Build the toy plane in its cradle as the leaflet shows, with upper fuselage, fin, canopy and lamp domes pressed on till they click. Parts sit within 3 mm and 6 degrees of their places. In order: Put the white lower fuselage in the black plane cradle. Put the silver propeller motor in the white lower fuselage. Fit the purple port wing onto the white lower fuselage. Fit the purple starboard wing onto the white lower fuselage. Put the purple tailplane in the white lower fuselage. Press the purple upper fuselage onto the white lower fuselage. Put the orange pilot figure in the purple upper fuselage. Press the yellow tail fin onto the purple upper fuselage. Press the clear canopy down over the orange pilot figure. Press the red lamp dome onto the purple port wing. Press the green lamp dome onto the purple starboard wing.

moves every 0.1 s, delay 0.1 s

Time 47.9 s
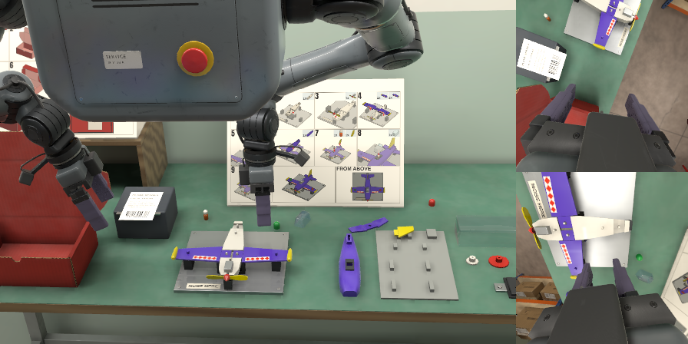C530 R494716566501599487496513599040e556613556 L414693543536593503507500400094e337620490

R552503514504495500500
R551504514503495500500e531485487
R551506514503495500500e528486486
R551508514504495500500e526489484
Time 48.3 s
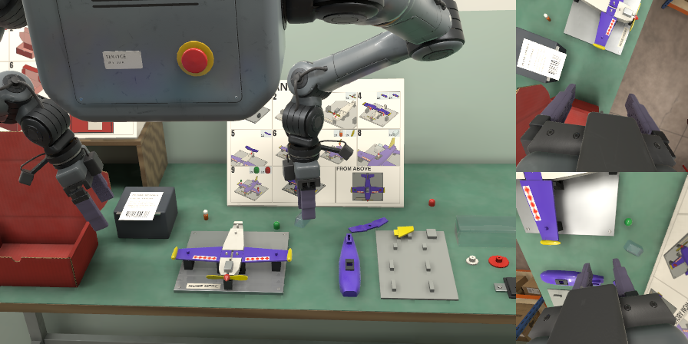C530 R517717573501600493488507599040e571607550 L414693543536593503507500400094e337620490

R550511512504495501500e522491484
R543515512504496501500
R533517511503496500500
R517512505
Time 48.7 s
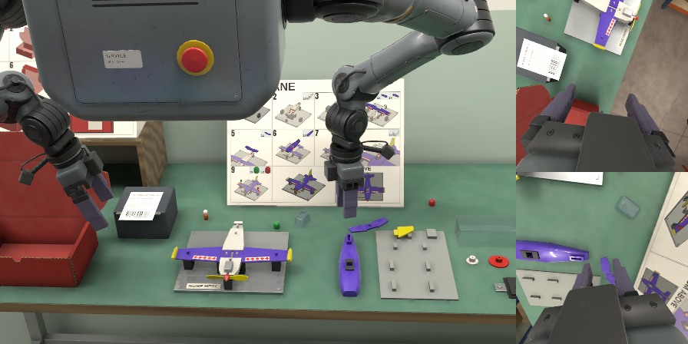C530 R539722580500600499481502598040e581603544 L414693543536593503507500400094e337620490

R505504501501499500500
hold
hold
R499505500
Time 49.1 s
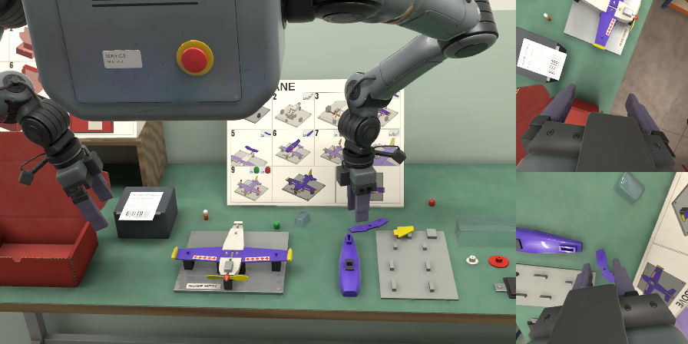C530 R543725581500600500478500598040e581604542 L414693543535593503507500400094e337620490

R498511499
R498514498
R499513498
R500513499
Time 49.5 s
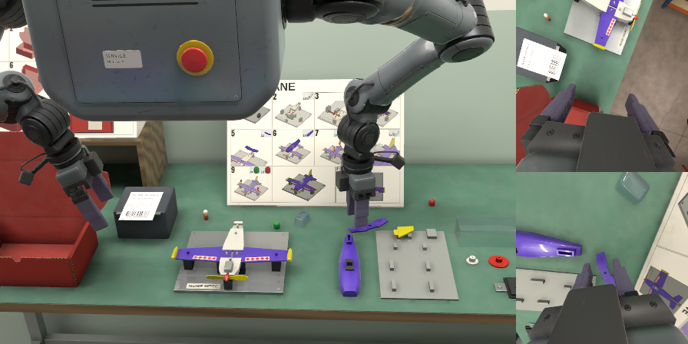C530 R543729580500600500478500598040e580606543 L414693543535593503507500400094e337620490

R500512500
R499509500
R500506500
R500503500
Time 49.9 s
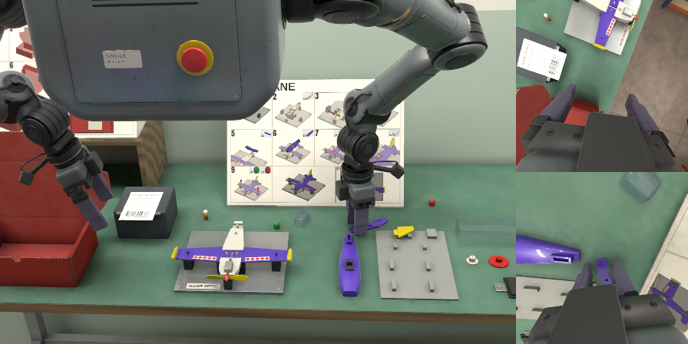C530 R542735580501600500478500598040e577609543 L414693543535593503507500400094e337620490

hold
hold
R500500500500500500460
hold
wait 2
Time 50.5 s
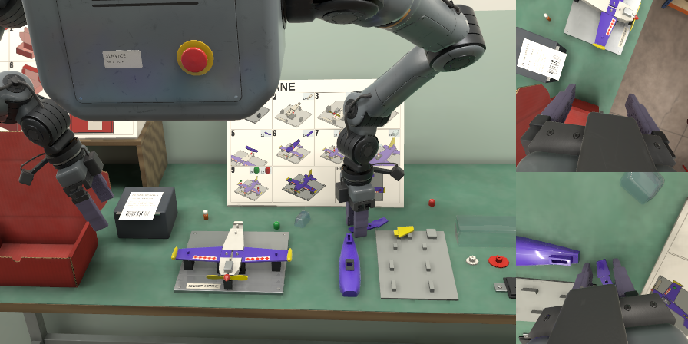C530 R542735580501600500478500598040e577610543 L414693543535593503507500400094e337620490

hold
hold
hold
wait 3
R500488500
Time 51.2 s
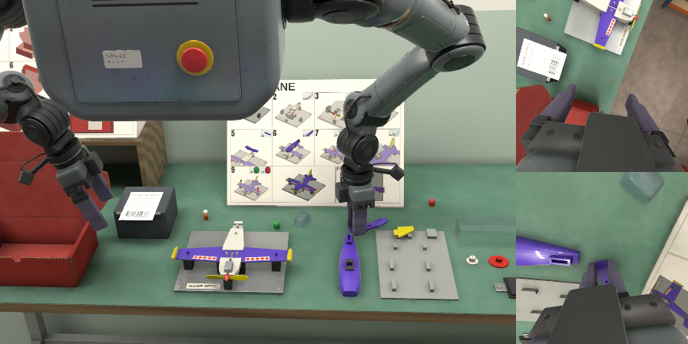C530 R542735580501600500478500598023e577610543 L414693543535593503507500400094e337620490

R499477500
R496476501500502500500
R487480499499504500500
R473482499499506500500e497495508
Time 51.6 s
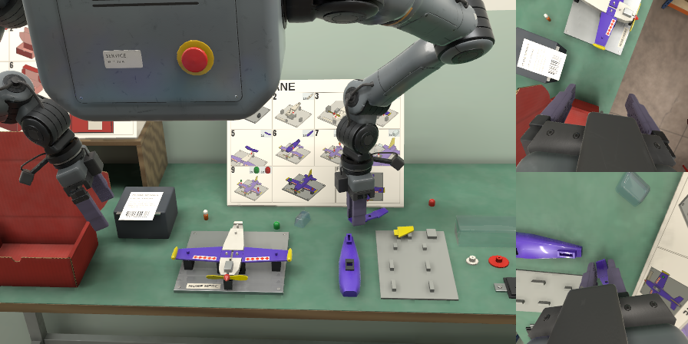C530 R542728580500600500479500598023e580606542 L414693543536593503507500400094e337620490

R462482499500507500500e490499512
R456484499500508500500e484504513
R453488499499509500500e479507515
R452491498499509500500e475510516
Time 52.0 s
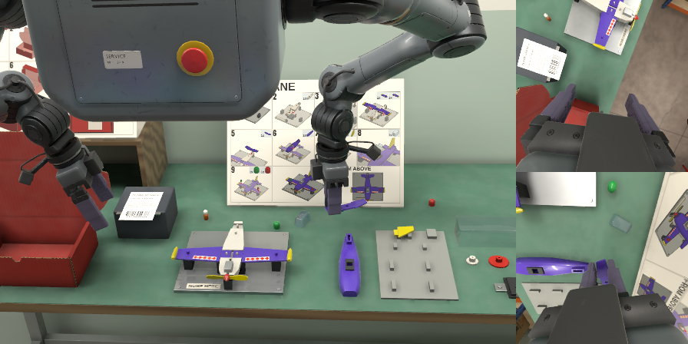C530 R527720579500600500490500599023e577605546 L414693543535593503507500400094e337620490

R451492498500509500500e472510515
R451494498500508500500
R451496499499508500500
R451497498499509500500
